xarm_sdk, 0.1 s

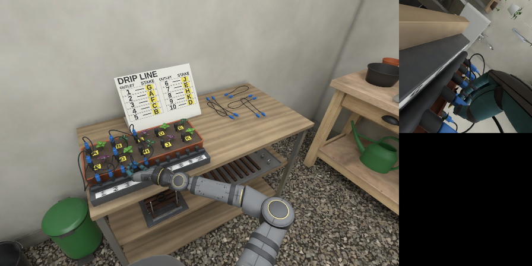R 589 110 932, 98 16 -10, -15 99 5, 7, tips 13 29 105, 19 48 106, 4 49 105. Base. Camera -22 106 1544, 71 -32 -63, -40 -91 0
arm.set_servo_cartesian([589.0, 109.7, 932.2, 153.9, 83.4, 162.8])
arm.set_gripper_position(76)
arm.move_thumb(12.5, 28.7, 104.5)
arm.move_index(19.2, 47.6, 105.5)
arm.move_middle(3.8, 49.3, 104.8)
base.move(0.0, 0.0, 0.0)

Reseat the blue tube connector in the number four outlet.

arm.set_servo_cartesian([589.0, 109.5, 928.6, 154.2, 83.4, 163.1])
arm.set_gripper_position(0)
arm.move_thumb(15.9, 58.2, 90.4)
arm.move_index(15.9, 28.1, 95.7)
arm.move_middle(4.2, 41.0, 100.5)
base.move(0.1, 0.0, 0.0)
